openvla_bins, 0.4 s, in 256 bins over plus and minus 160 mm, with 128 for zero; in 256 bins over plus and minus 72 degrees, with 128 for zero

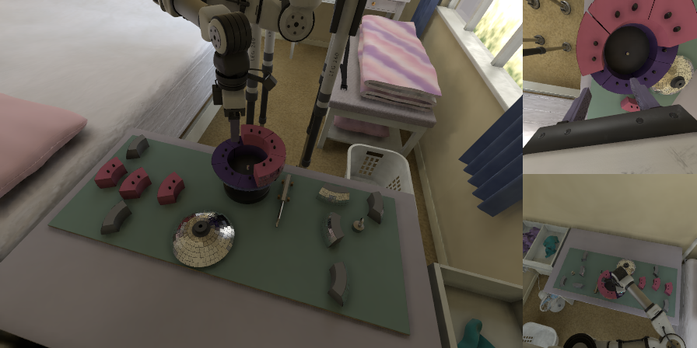R -73 -123 632, -7 64 76, 17 76 -63, 70. Base. Camera 604, 7 -64 -76

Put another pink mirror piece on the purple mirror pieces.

101 136 115 130 111 108 167 128 128 128
